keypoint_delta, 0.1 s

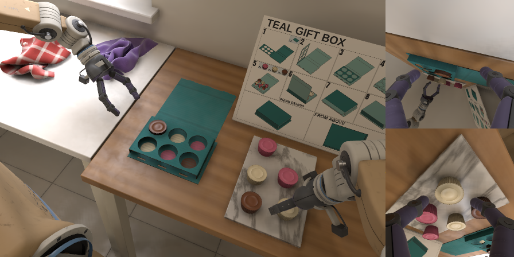R 264 654 346, -12 95 28, -92 0 -38, 64, tips 0 -40 146, 0 40 146. L -149 667 655, 62 63 -47, 37 29 88, 93, tips 0 55 146, 0 -55 147. Base. Camera 710, 5 76 65, 100 -6 0

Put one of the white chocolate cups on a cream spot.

R499512500497499499505500503t500500500i500499500 L500500500502501503498498495t500501500i500500500 B500500500
